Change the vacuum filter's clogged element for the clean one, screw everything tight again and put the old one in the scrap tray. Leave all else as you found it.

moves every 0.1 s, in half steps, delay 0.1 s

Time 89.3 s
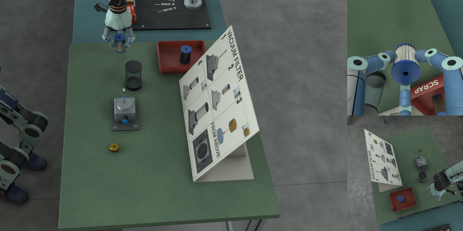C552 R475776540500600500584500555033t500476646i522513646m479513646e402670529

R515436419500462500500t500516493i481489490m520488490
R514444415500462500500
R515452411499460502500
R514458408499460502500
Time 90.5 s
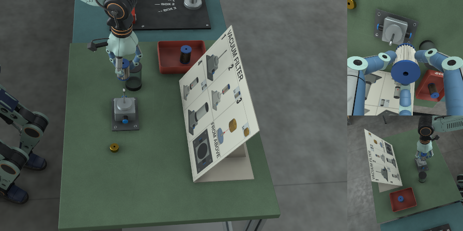C552 R483750480499600501510499599033t500476646i522513646m479513646e401672507

R504514470498470499500
R502508488498486499500
Rt500513494i484491492m517489492
Rt500511496i487493494m513491494
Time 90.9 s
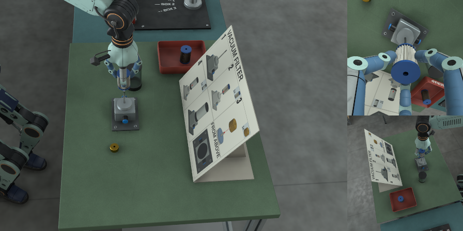C552 R484752474500600500492500600033t500476646i522513646m479513646e404675503

hold
R498504499
R500512497
R500518497
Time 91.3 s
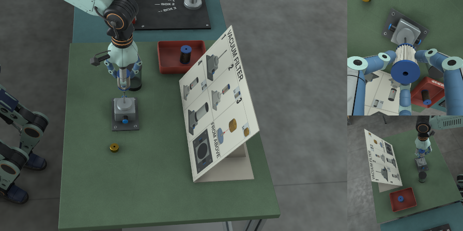C552 R484753474500600500493500600033t500476646i522513646m479512646e403675503

R498520499
R500522500
R500524500
R500534500
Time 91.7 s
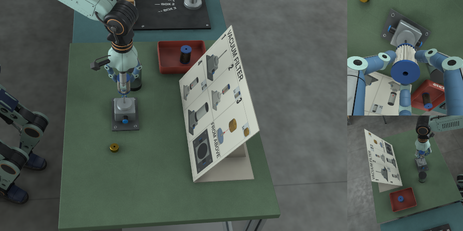C552 R484758474500600500493500600033t500476646i522513646m479512646e404676503

R500546500
R500554500
R500554500
R500544500
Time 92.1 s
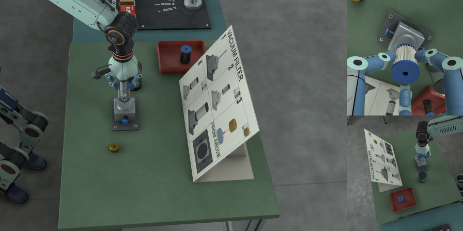C552 R484768474500600500493500600033t500476646i522513646m478512646e406678502

R498532499t500512495i486492494m515491493
R498518499
R500508500
Rt500513494i484490492m517490491
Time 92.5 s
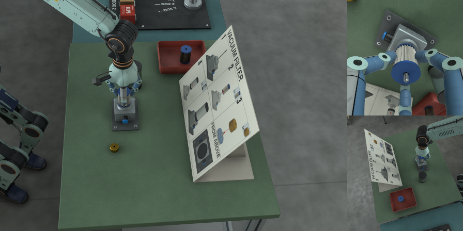C552 R484773474500600500493500600033t500477646i522513646m479513646e408680502

Rt500515494i482489491m519489490
Rt500516493i481488490m520488489
Rt500508497i490494496m510494496
R500502500t500499500i500500501m500500501
R500502500500498500500t500498500i502501500m498501500
R500500500t500496500i503502500m497502500
R500490500500492500500t500493500i506503500m494503500
R500470500500482500500t500493500i506503500m494503500
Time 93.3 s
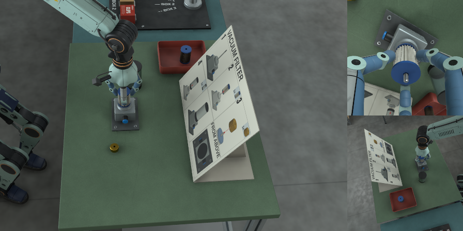C552 R484774474500600500492500600038t500474646i524514646m476514647e407680502

R500444497500476500500i503501500m496502500
R499420494500474500500
R497428472500472500500
R491466435502474501500
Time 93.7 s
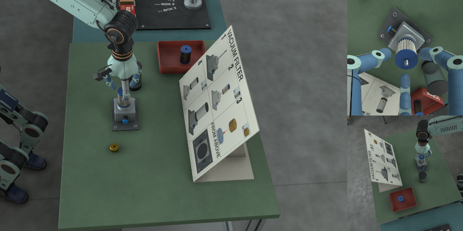C552 R484762474501600500476500597050t500467646i529517646m471517647e405677503

R489506410502476501500
R489538407500476500500
R489556413498474499500
R490566421498474499500
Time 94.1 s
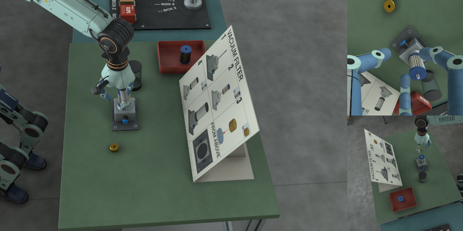C552 R481761457500600501457500590050t500467646i528516646m471517647e405681495

R491572430500474500500
R492576441500474500500
R493570458498472499500
R498554477498472499500
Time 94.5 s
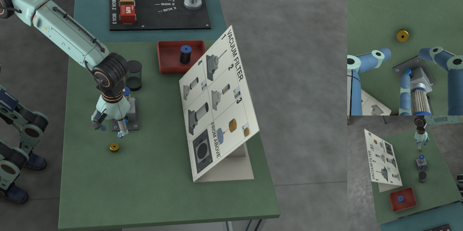C552 R479777442500600501440499580050t500467646i528516646m471517647e408691486

R499536492498478499500
hold
R500502500
hold
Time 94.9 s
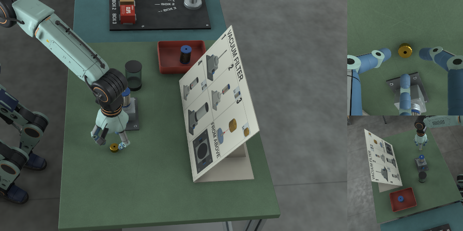C552 R478785438500600500429500570050t500467646i528516646m471517647e410695484

hold
R500514500
R500530500
R500536500500502500500
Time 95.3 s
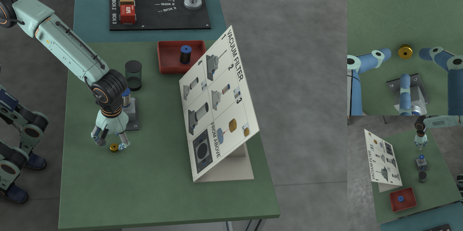C552 R478787438500600500429500570050t500467646i528516646m471517647e410695483

R500536500
R500532500500502500500
R500524500
R500512500
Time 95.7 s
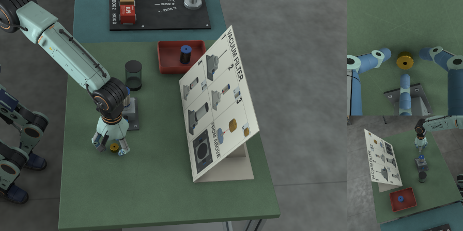C552 R478794438500600500430500571050t500467646i528516646m471517647e411698483

hold
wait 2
Rt500504500i496498500m504497500
hold
Rt500504500i496498500m504497500
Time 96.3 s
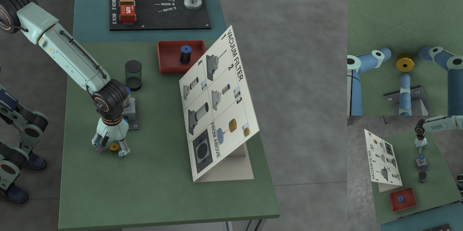C552 R478795438500600500430500571048t500468646i528516646m472516647e411699482

Rt500504500i496498500m505498500
Rt500504500i496498500m505498500
Rt500504500i496498500m505498500
Rt500504500i496498500m504497500
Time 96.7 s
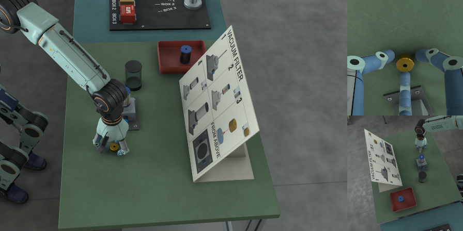C552 R478795438500600500430500571036t500473646i523513646m478513647e411699482

Rt500504500i496498500m504497500
Rt500504500i496497500m504497500
Rt500504500i496497500m505497500
Rt500504500i496497500m502499500
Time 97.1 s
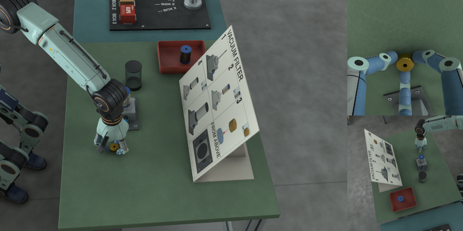C552 R478795438500600500430500571026t500478646i518511646m482510647e411699482

Rt500502499i496498498m505498498
Rt500508496i489494494m512493493
Rt500513493i482490489m519489488
R500490500t500515492i480489488m521488487
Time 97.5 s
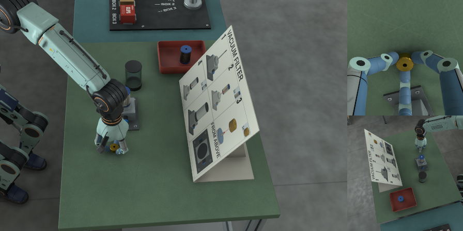C552 R478795438500600500430500571022t500480646i517510646m484509646e411699482

R502472501t500514493i481489489m520489488
R502450510
R504430524500496500500
R505420538500494500500
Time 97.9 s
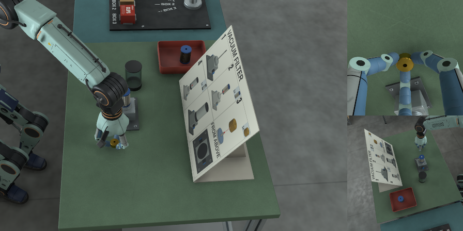C552 R479788440500600500430500571021t500481645i516509646m484509646e410696484

R506418549500492500500
R507420558502490501500
R508424562502490501500
R509430567500488500500
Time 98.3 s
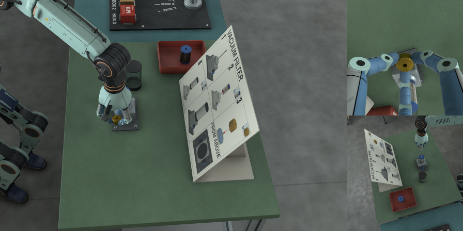C552 R480770451501600500425500566021t500481645i516509646m484509646e407686490

R510436573499488502500
R510448576500488503500
R510462579502486501500
R509484565503488500500
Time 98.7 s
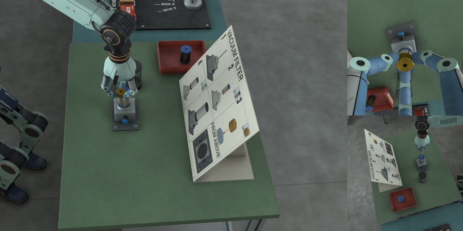C552 R483757467500600500419500559021t500481645i516509646m484509646e405678499

R504510539500492500500
R503520515
R502512504m519488489
R500502500503500500500
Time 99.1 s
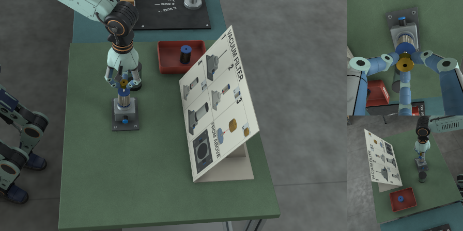C552 R484759474500600499416500555021t500481645i516509646m484509646e404676503

hold
R500500500500500500500
R500506500
R500512500
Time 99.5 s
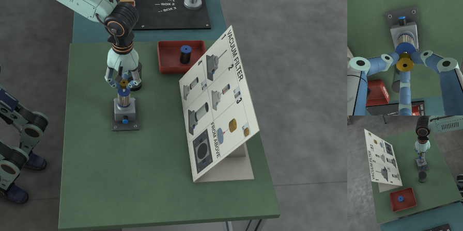C552 R484759475500600500416500555021t500481645i516509646m484509646e405677503

R500516500
R500518500
R500516500
R500514500
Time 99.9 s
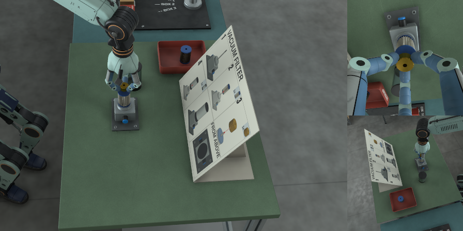C552 R484762475500600500416500555021t500481645i516509646m484509646e405677503

R500512500
hold
hold
R500502500500520500500
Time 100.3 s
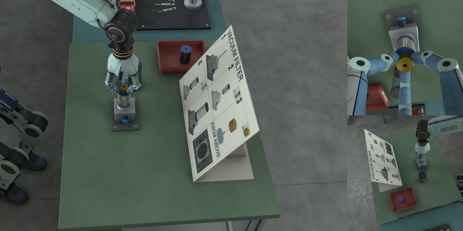C552 R484764475500600500416500555021t500481645i516509646m484509646e406678503

R500502500500544500500
R500502500500572500500
R500502500500594500500i480490489
R500502500500604500500
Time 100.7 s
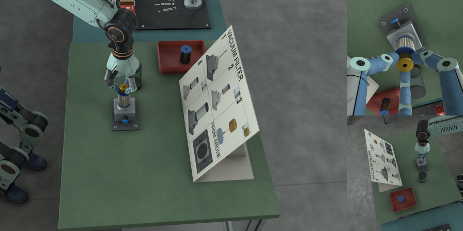C552 R484764475500600500445500584021t500481645i516509646m484509646e405678503

R500502500499606502500
R500502500500606503500
R500502500502608501500
R498502499500606500500
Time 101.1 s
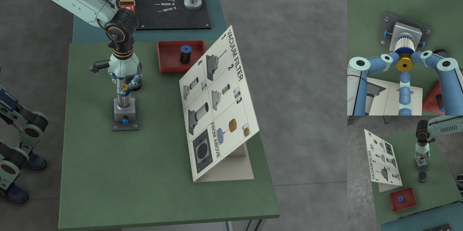C552 R484764475500600500522500598021t500481645i516509646m484509646e406678503

R500502500500606500500
R500502500500606500500
R500502500500608500500
R500502500502608501500
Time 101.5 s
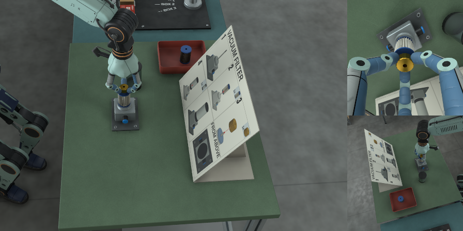C552 R484764475501600500586500551021t500481645i516509646m484509646e405677503

R500502500502606501500
R500502500500606500500
R500502500500606500500
R500502500502608501500
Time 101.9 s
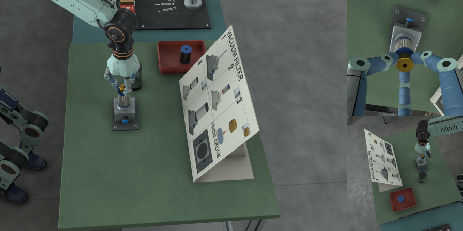C552 R484764474500600500597499474021t500481645i516509646m484509646e405678503

R500502500502608501500
R500502500500608500500
R500502500500606500500
R500502500500606500500
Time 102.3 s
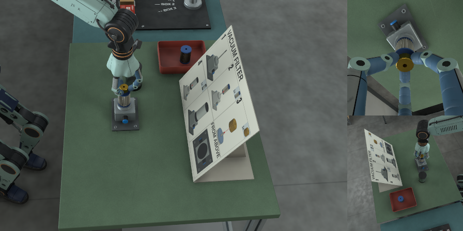C552 R484764474500600500547500412021t500481645i516509646m484509646e405678503

R500502500502606501500
R502502501502608501500
R500502500500606500500
R500502500499606502500
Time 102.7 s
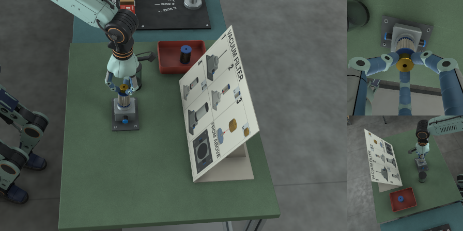C552 R484764474500600500469500405021t500481645i516509646m484509646e406678503

R502502501499608502500
R500502500500606500500
R500502500500606500500
R501502498500608500500
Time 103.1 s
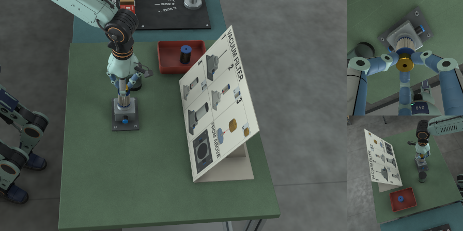C552 R484764475500600500410500457021t500481645i516509646m484509646e406678503

R501502498500600500500
R500502500500562500500
R501502498500524500500
hold
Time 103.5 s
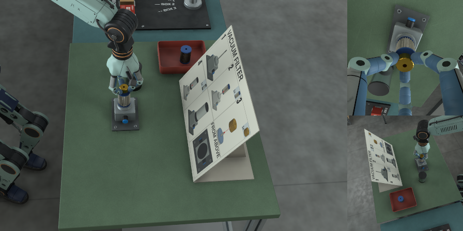C552 R484764475500600500401500513021t500481645i516509646m484509646e405678503

hold
R501502498500498500500t500511495i485492492m515491492
R501502498500496500500t500504499i495497498m505497498
Rt500499500i501500500m499500500
R500502500500488500500t500497500i503501500m498501500
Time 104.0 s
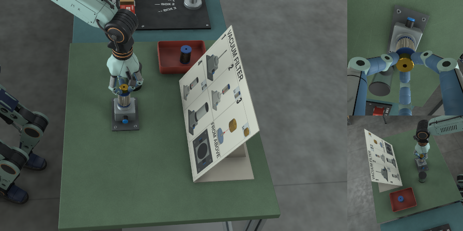C552 R484764475500600500401500513022t500481646i516510646m483509646e406678503

R500502500500450500500t500497500i503501500m498501500
R500502500500412500500i502501500
R500500500498394499500
R500498500498388499500i501501500m498502500
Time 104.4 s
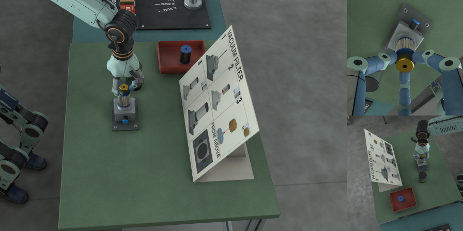C552 R484765475500600500402500479028t500477646i519511646m481510647e406678503

R500498500500388500500t500499500i502501500
R501500498500390500500
R501500498501392498500t500499501m499501500
R500500500501388498500t500499501
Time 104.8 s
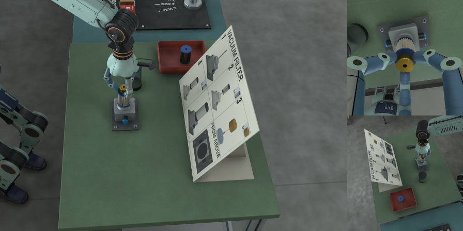C552 R484764474500600500451499413031t500476646i521512646m479512647e406678503

R500500500500390500500
R500500500500390500500
R500500500500388500500
R500498500500390500500
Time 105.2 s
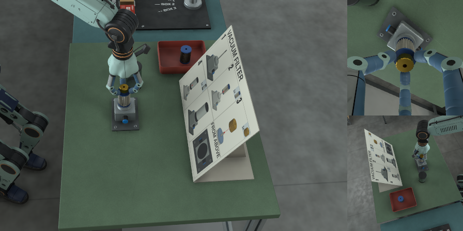C552 R484764474500600500532500405033t500475647i521512646m479512647e406678503

R500498500500392500500
R500500500500392500500
R500500500500390500500
R500500500500388500500
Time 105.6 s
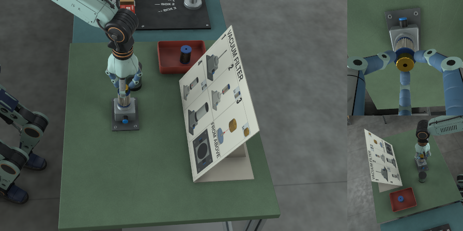C552 R484764474500600500592500460033t500475647i521512646m479512647e405678503

R500500500500390500500
R500500500500390500500
R500500500500390500500
R500500500500390500500
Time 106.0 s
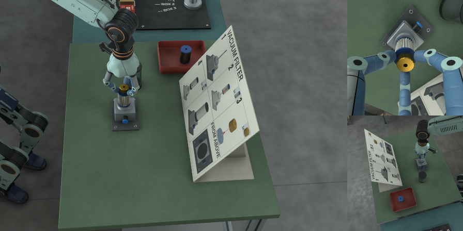C552 R484764474500600500591500542033t500475647i521512646m479512647e406678503

R500500500500390500500
R500500500501390498500
R500500500501390498500
R500500500500388500500
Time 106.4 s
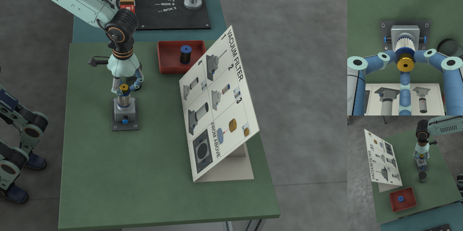C552 R484764474500600500531500595033t500475647i521512646m479512647e406678503

R500500503498390499500
R500500503498390499500
R500498500500390500500
R501498498500396500500
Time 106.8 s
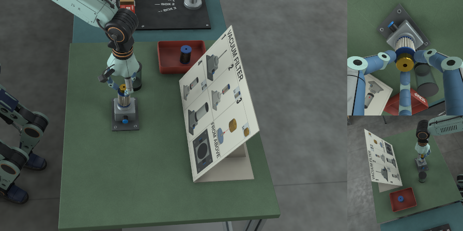C552 R484764475500600500450500586033t500475647i521512646m479512647e405677503

R498500499500436500500
R500500500500478500500
R500500500
hold
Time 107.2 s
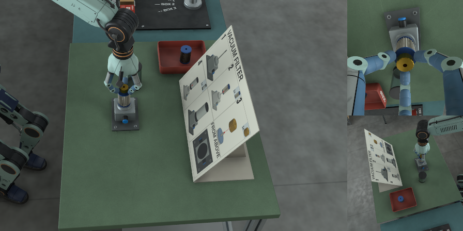C552 R484764475500600500415500552033t500475647i521512646m479512647e406678503

Rt500505500i497498501m505497500
hold
Rt500506500i496498500m505497500
R500500500500502500500t500506500i495497500
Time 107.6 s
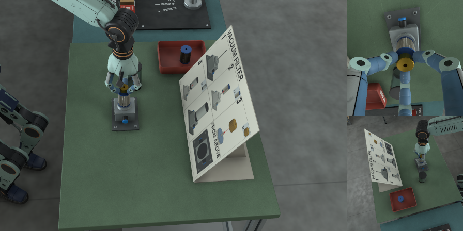C552 R484764475500600500415500552026t500479647i519511647m482510647e406678503

Rt500500499i497498499m501500499
R500500500500502500500t500507496i491495495m510494495
R500502500500510500500t500512494i485491492m516490492
R500500500500548500500t500513494i485491491m517490491
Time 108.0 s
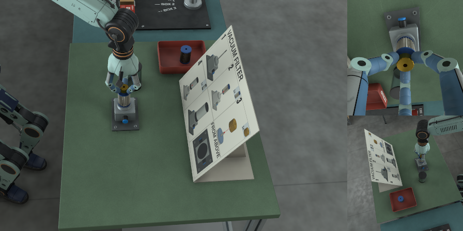C552 R484764475500600500416500554023t500481646i517510647m483510647e406678503

R500500500500588500500i485492492
R500500500500606500500t500513494i483492491m516489491
R500498500500610500500t500515493i481491490m517488489
R500500500500612500500t500516492i479490488m519487488
